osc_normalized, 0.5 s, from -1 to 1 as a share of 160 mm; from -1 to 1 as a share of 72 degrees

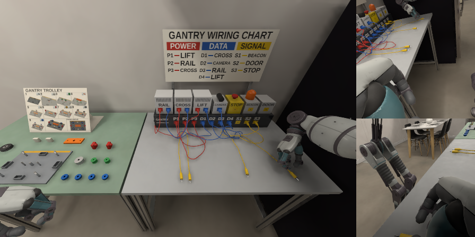R 549 -564 34, -59 -14 -80, -22 97 -1, 12, tips 24 36 133, 26 81 136, 8 54 93. L 301 409 144, -22 -14 -97, -51 86 -1, 12, tips 24 -35 133, 26 -81 136, 9 -54 93. Base. Head 0 37. Camera 205 0 602, 80 0 -60, 0 -100 0

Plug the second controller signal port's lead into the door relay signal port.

[-0.096, -0.035, -0.214, -0.001, -0.004, -0.021, 0.80, 0.000, 0.000, 0.000, 0.000, 0.000, 0.000, 0.000, 0.000, 0.000, 0.000, 0.000, 0.000, 0.000, 0.000, 0.000, 0.80, 0.000, 0.000, 0.000, 0.000, 0.000, 0.000, 0.000, 0.000, 0.000, 0.000, 0.000, 0.000, 0.000, 0.000]
